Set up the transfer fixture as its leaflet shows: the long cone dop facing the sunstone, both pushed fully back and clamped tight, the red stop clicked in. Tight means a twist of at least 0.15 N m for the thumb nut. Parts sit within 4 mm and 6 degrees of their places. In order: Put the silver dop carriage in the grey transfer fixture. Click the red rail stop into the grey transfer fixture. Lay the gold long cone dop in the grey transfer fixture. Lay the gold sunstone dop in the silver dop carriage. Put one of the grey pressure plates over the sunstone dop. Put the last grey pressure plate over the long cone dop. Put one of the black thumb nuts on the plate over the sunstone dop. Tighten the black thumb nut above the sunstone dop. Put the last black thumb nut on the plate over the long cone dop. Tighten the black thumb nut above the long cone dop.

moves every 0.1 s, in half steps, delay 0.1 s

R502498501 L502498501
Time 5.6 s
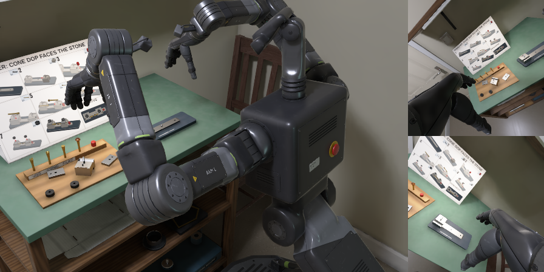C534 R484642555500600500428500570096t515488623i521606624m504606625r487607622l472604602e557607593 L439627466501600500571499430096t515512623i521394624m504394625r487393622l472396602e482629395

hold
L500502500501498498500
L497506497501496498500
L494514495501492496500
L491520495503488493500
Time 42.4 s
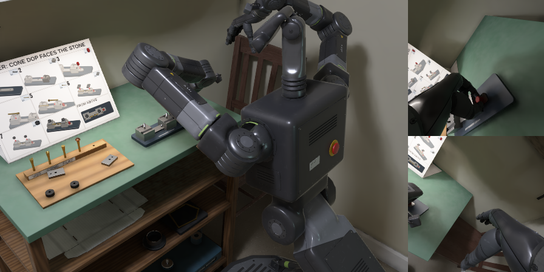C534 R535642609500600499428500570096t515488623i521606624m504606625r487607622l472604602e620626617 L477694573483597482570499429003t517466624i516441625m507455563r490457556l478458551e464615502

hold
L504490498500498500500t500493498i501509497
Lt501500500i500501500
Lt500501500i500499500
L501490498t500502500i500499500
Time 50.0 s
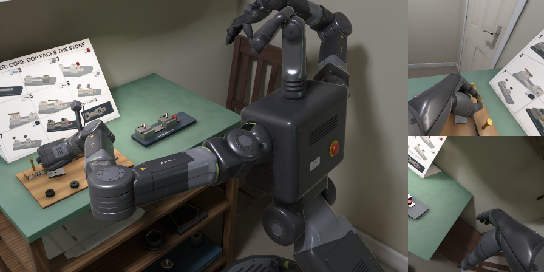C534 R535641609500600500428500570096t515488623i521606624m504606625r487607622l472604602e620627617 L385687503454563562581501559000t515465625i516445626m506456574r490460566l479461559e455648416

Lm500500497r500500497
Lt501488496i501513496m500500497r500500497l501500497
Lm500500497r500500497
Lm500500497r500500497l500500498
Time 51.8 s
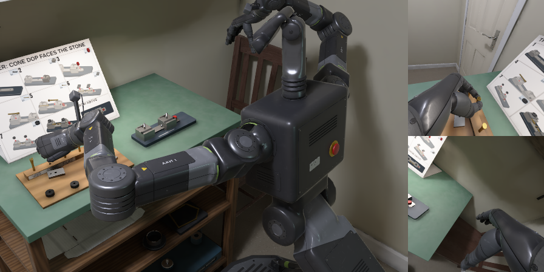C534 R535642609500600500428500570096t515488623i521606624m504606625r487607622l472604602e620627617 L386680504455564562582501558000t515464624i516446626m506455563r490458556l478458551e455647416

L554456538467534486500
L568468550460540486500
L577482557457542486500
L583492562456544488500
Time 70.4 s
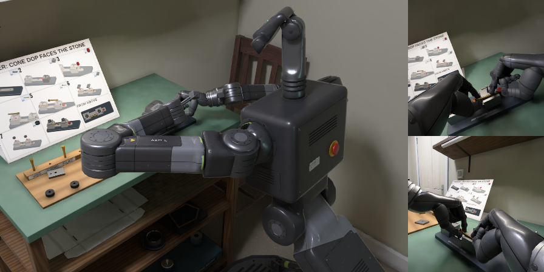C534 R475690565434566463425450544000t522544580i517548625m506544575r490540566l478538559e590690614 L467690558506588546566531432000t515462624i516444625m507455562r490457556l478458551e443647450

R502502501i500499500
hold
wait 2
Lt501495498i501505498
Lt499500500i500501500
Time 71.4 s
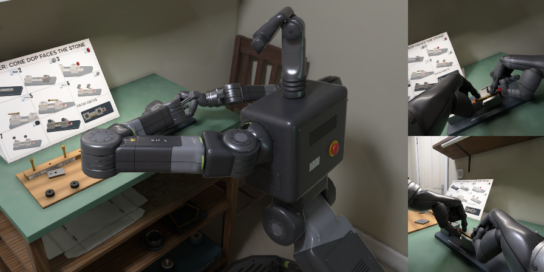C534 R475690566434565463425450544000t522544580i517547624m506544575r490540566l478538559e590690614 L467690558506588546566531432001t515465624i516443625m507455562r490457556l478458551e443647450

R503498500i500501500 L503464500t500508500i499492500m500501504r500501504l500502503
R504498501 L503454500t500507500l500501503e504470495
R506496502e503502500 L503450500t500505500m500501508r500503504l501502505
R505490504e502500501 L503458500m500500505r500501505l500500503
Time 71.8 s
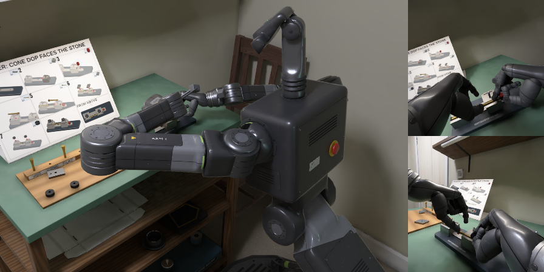C534 R475690566434566463425450544000t522544580i518546624m506544575r490540566l478538559e591690614 L467683558506588546566531432012t515472624i516435625m507456566r490458560l478459554e443644449

R506478505 L503476500m499499504r500501505l500500503
R507462508 Lm499500502r500499503l500500502
R507468503i500502501 Lm500500502r500500502
Lm500500502l501500501
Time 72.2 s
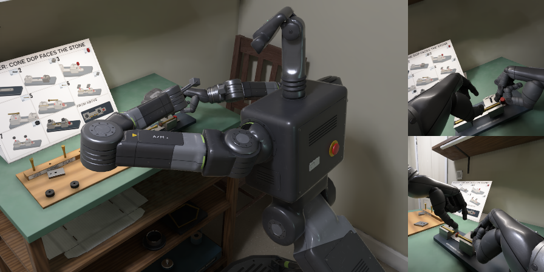C534 R476686567434566463425450544000t522544580i518546624m506544575r490540566l478538559e591689615 L467679558505589546566531432013t515473624i516434625m506456572r490459565l478460557e444640449

Lm500500502l501500501
Lr500500501
Lm500500501l500501501
Lt499501500i499498500m500500501
Lt500509502i499488502
Lt499523502i499475502
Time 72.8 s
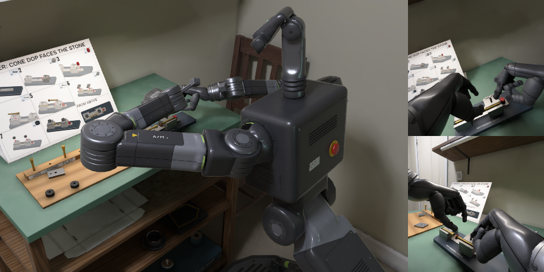C534 R476685567434566463425450544000t522544580i518548625m506544575r490540566l478538559e591687616 L467679558506588546566531432015t515474624i515432626m506456574r490460566l478461559e444640449

Lt500532499i500471499
Lt501528497i501474496
Lt501518497
Lt500508498
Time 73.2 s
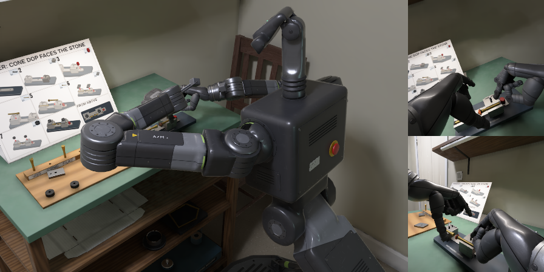C534 R476685567434566463425450544000t522544580i518548625m506544575r490540566l478538559e591687616 L467679558506588546566531432066t515508624i515398625m506456574r490460566l478461559e444640449

hold
hold
hold
R509480505503502497500 L484504479493494499500t500495502i500506502
R518460512503504493500 L463510457486488499500t500489502i500512502
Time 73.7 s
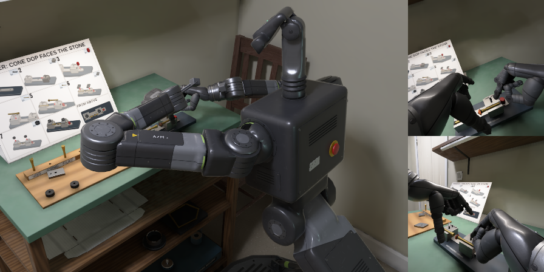C534 R476685567434566463425450544000t522544580i518548625m506544575r490540566l478538559e591687616 L467679558506588546566531432072t515512623i515394624m506456574r490460566l478461559e444640449

R535438523506508487500 L443518433480480499500t500485501i500515500
R550432533508510478500 L435522421474478500500t500489500i500511496e514498442
R566424546510514469500 L428524414472476500500i500510489e516498439
R578422556512518463500 L423524411470476499500i501511483e518500443
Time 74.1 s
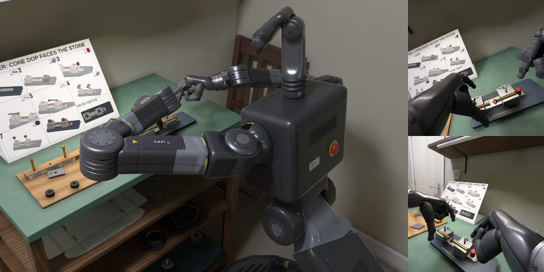C534 R482676571439572468423455546000t522544580i518548625m506544575r490540566l478538559e592677620 L458683547502593536574523437050t515498626i515411624m506456574r490460566l478461559e445641440

R586422559513520459500 L422524409470474496500t500500497i501510487
R587426561513520459500 L425524408470476496500t500495493i500503494
R588428563513520459500 L428528414473478496500t501489485i500502499
R589430567514520460500 L432530419473480496500t500489484
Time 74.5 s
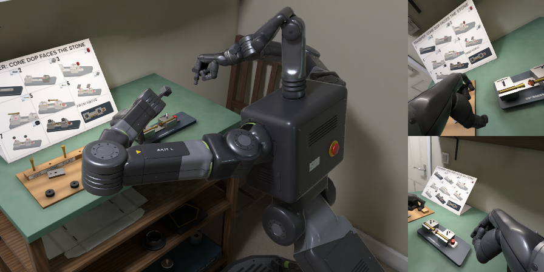C534 R498663583455587480420471553000t522544580i518548625m506544575r490540566l478538559e599656624 L442689529499599517584510446039t516494622i516424608m506456574r490460566l478461559e449642429

R592434567513518462500 L445526437478484495500t500492491
R595440567512518463500 L461520456484488497500t499499503i501506498m500500499r500500499
R594442566512518463500 L478512477t500502501i500501500m500501500r501500500
R589446565511516465500e529452490 L490506490496496502500t500500498i500501500m500501500r500500499
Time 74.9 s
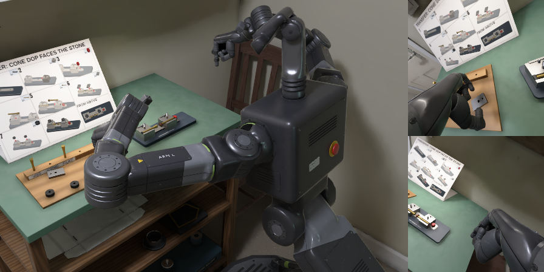C534 R517651596477597492422487562000t522544580i518548625m506544575r490540566l478538559e607643623 L430694516501600502589500455027t516483610i517426607m506456574r490460566l478461559e451645423

R577454557510514469500e532452490 L497502497t500493495i500504499m500500498r500500498l501500499
R562464548507512475500e535454485 Lt501488496i502510497m500500497r500500497l501500497
R539476529504508485500e522468489 Lt500502499i499497501m500500501r500500501l500500501
Re509486495 Lt500503500i499494502m500500502
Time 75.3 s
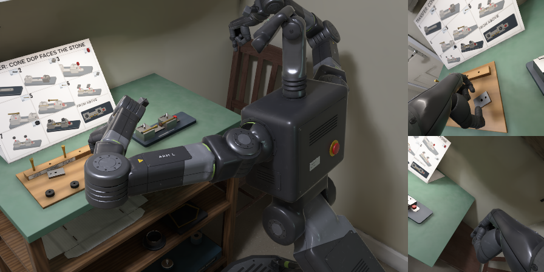C534 R533642607496600499427498569000t522544580i518548625m506544575r490540566l478538559e613634620 L429695514501600501590500457018t516477607i517432606m506457572r490460564l479461558e451645423

L500496500t500505500i499493502l500500502
hold
hold
hold
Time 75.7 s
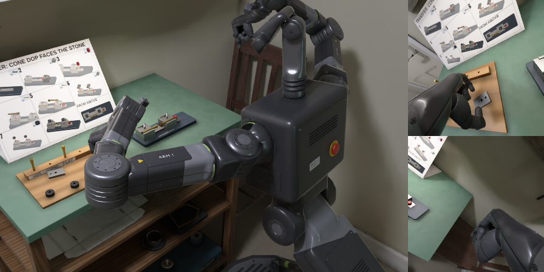C534 R535641609499600500428500570000t522544580i518548625m506544575r490540566l478538559e614633620 L428696514501600501590500457025t516481606i517426608m506457574r490460566l479461560e451645423

L503514500
L502528501
L502534501
L500524500
L501516498
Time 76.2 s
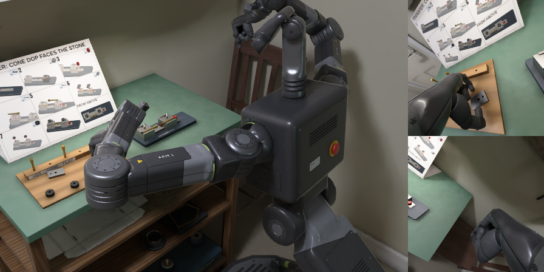C534 R535641609499600500428500570000t522544580i518548625m506544575r490540566l478538559e614633620 L428700515501600501590500457025t516481606i517426608m506457574r490460566l479461560e451646424

L501506498
hold
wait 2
L501500498
L501502498
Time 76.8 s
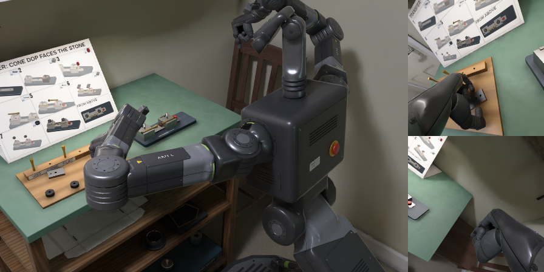C534 R535641609499600500428500570000t522544580i518548625m506544575r490540566l478538559e614633620 L428702515501600501590500457025t516481606i517426608m506457574r490460566l479461560e451647424

hold
L503500500
hold
Li500499500
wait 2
Lt500495500i500504501
hold
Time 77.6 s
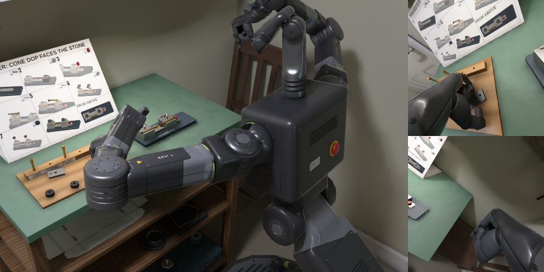C534 R535641608499600500428500570000t522544580i518548625m506544575r490540566l478538559e614633620 L428703515500600501590500457026t516481606i517425607m506457574r490460566l479461560e451647424

Li500505500
Li501505500
Li501505500
Lt501498500i501505500
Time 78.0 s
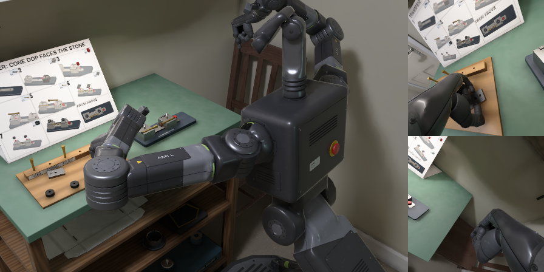C534 R535641609499600500428500570000t522544580i518548625m506544575r490540566l478538559e614633620 L428703515500600501590500457017t516476606i517432607m506457574r490460566l479461560e451647424

Lt501497500i500505500
Lt500499500i500501500
L501496498t500496498i500504498m500500498r500500498l500500498
L501492498t500492497i501507497m500500497r500500497l501500497
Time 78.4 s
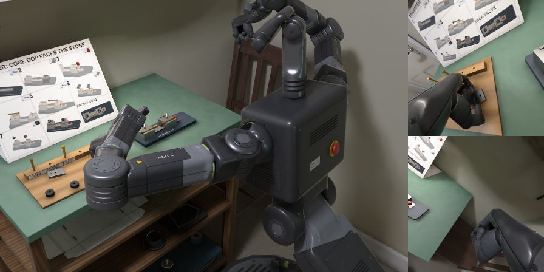C534 R535641609499600500428500570000t522544580i518548625m506544575r490540566l478538559e614633620 L428703515501600501590500457016t517476607i517434608m506457574r490460566l479461560e451647424

L500484500t501492497i502508496m500500497r500500497
L502474501t501491497i502510496m500500497r500500497l501499497e500486503
L502466501m500500497r500500497
L500460500500500500500m500500497r500500497l500500498
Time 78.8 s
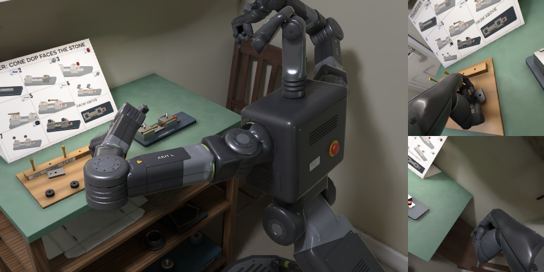C534 R535641609499600500428500570000t522544580i518548625m506544575r490540566l478538559e614633620 L428701515501600501590500457014t517474607i518434608m506457570r490460562l479461556e451646424

L501468498m500500497r500500497l500500498
L501480498
Lm500500497r500499497l500499498
hold
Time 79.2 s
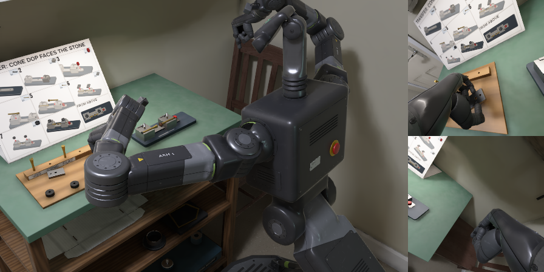C534 R535641609499600500428500570000t522544580i518548625m506544575r490540566l478538559e615632620 L428695515501600501590499457014t517474607i518434608m506457567r491460559l479460553e451644424

hold
L518486522500484500500m500499498r499499499l500499499
L539474547500468500500
L562462576500450500500e458444631
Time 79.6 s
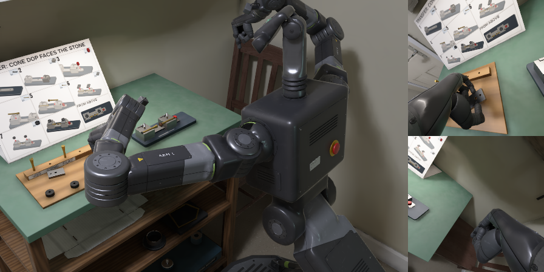C534 R535641608499600500428500570000t522544580i518548625m506544575r490540566l478538559e615632620 L429695515501600501591499459015t517474607i518434608m506456564r490459557l478459552e450644425

L573462590499440502500m500499499r500498499e465436667
L580462598499434502500e478438689
Re500502500 L585468602500432500500e505436697
L586474603500432500500e537420695
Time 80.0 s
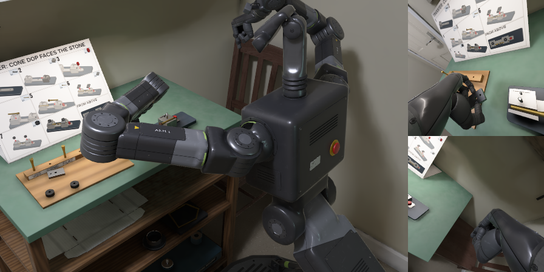C534 R535641609499600500428500570000t522544580i518548625m506544575r490540566l478538559e615632620 L443687534500600501600500501015t517474607i518434608m506455562r490457556l478458551e445630464

L585478605500432500500e569406688
R503496497e497500500 L585482602499432502500e595408675
L581486597500434500500e603436656
L571498584500442500500e586480629
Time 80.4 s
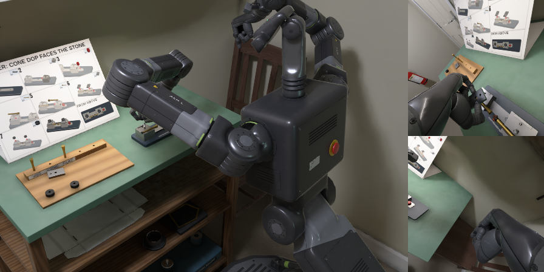C534 R535641609499600500428500570000t522544580i518548625m506544575r490540566l478538559e615632620 L457684551500600501592500540015t517474607i518434608m506455562r490457556l478458551e456617490

L555504568501454498500e560512595
L536510542501470498500
R499498494501500498500 L519512518500484500500
L506508505
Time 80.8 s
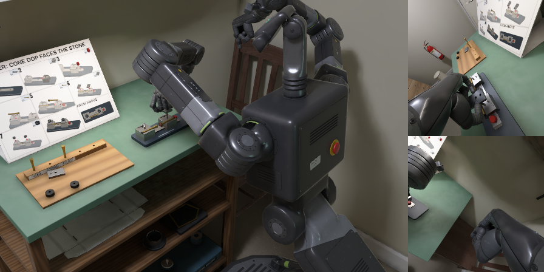C534 R535642609499600499428500570000t522544580i518548625m506544575r490540566l478538559e614633620 L469685565500600500574500567015t517474607i518434608m506455562r490457556l478458551e470615510

L503504500
L500502500
hold
L500500497
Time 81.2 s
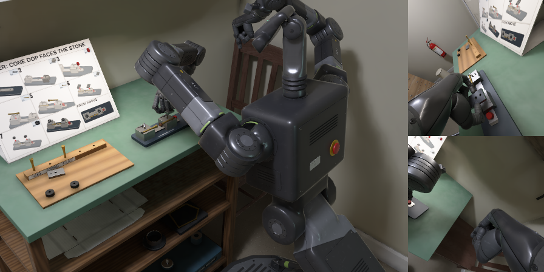C534 R535641609500600500428500570000t522544580i518548625m506544575r490540566l478538559e614633620 L470686566499600500572501569015t517474607i518434608m506455562r490457556l478458551e470617512

hold
hold
hold
hold
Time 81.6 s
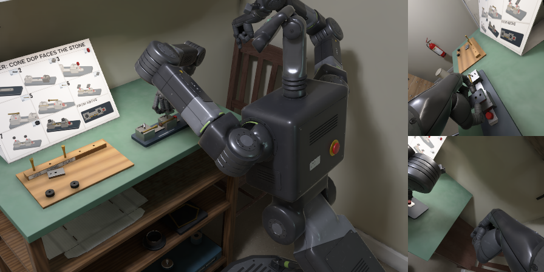C534 R535641609500600500428500570000t522544580i518548625m506544575r490540566l478538559e614633620 L470686566499600500572501569015t517474607i518434608m506455562r490457556l478458551e470617512

hold
L500498497
L498498496
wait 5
Lt499491496
hold
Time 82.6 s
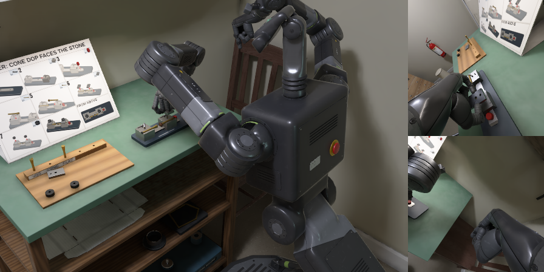C534 R535641609500600500428500570000t522544580i518548625m506544575r490540566l478538559e614633620 L470686566499600500572500569015t517474607i518434608m506455562r490457556l478458551e470617512

hold
L503500497504500501500
L505502494
L505500494503500503500
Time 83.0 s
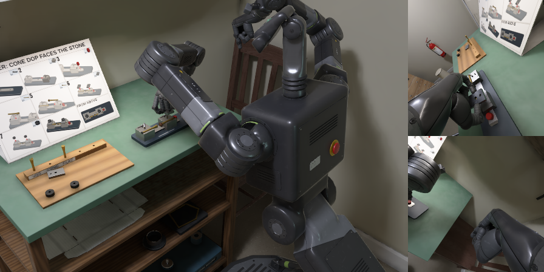C534 R535641609500600500428500570000t522544580i518548625m506544575r490540566l478538559e614633620 L470687566499600501572500569015t516474607i518433608m506455562r490457556l478458551e470617511

hold
L501500498
L500504500
L497504500
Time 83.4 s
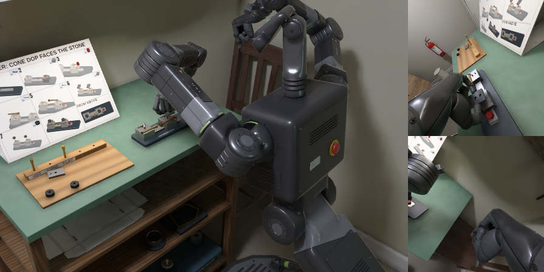C534 R535641609500600500428500570000t522544580i518548625m506544575r490540566l478538559e614633620 L470687565498600502572500569015t516474607i518433608m506455562r490457556l478458551e470617511

hold
L498500496
L499500492
L502500491
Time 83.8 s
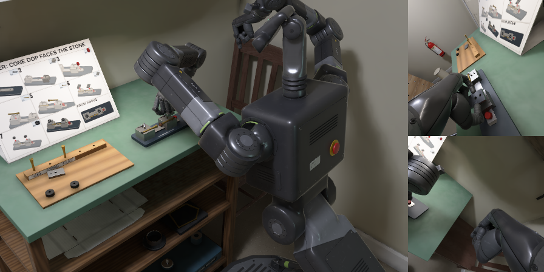C534 R535641609500600500428500570000t522544580i518548625m506544575r490540566l478538559e614633620 L470688566498600502572500569015t516474607i518433608m506455562r490457556l478458551e470617511

L502498494
L504498498
L503498500
hold
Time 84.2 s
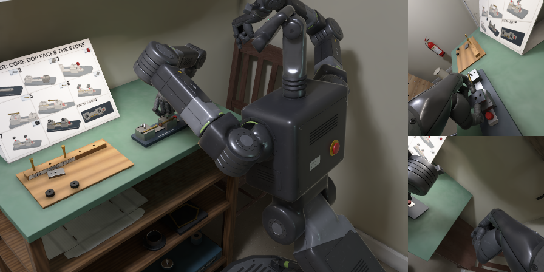C534 R535641609500600500428500570000t522544580i518548625m506544575r490540566l478538559e614633620 L470688565498600502572500569015t516474607i518433608m506455562r490457556l478458551e470617511

L498500499
L497500497
hold
hold
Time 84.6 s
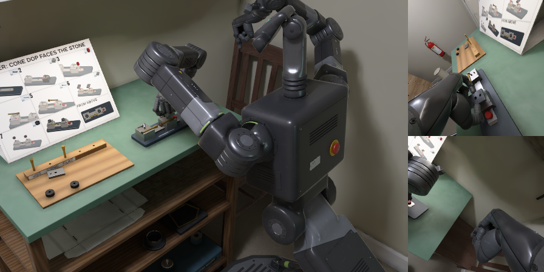C534 R535641609500600500428500570000t522544580i518548625m506544575r490540566l478538559e614633620 L470688565498600502572500569015t516474607i518433608m506455562r490457556l478458551e470617511

L500500497
hold
hold
hold
L503504497500498500500
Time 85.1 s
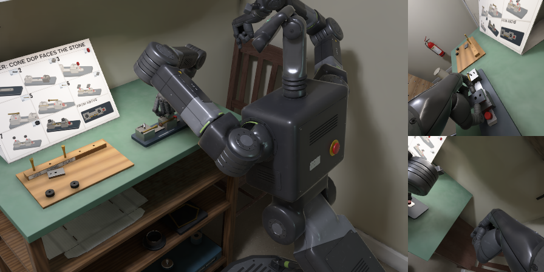C534 R535641609500600500428500570000t522544580i518548625m506544575r490540566l478538559e614633620 L470689565498600502572500569015t516474607i518433608m506455562r490457556l478458551e470618511

L503512497497496500500
L503518497497496500500
L500518497497496500500
L500510497
